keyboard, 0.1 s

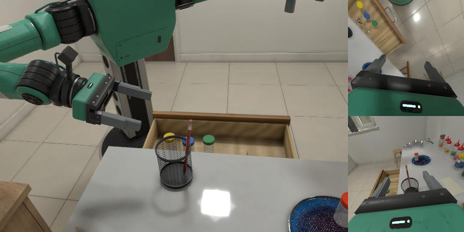R -97 308 442, 94 31 -13, -13 0 -99, 93. L 304 193 679, 0 100 0, 83 0 56, 110. Camera 616, -6 60 80, 100 9 0

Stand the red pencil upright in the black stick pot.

esc
